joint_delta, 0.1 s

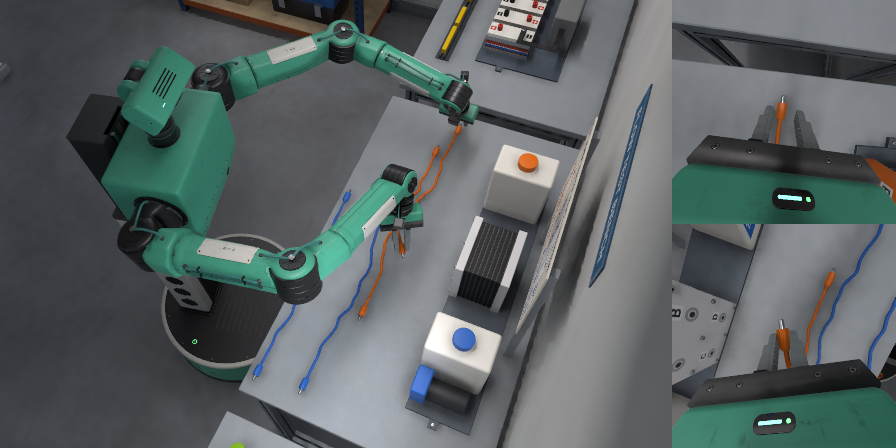R joints 101 9 -105 77 -92 97 -43, 662 -45 149, 12 -37 -92, -95 -32 0, 16. L joints 89 41 -100 60 71 -82 97, 763 480 66, 10 37 -92, 96 -27 0, 32. Torso joints 636. Base. Camera 748 -791 1564, -17 48 -86, 97 22 -7

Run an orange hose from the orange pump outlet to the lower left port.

R500500500501500500500484 L492498501496497504508500 B500500500
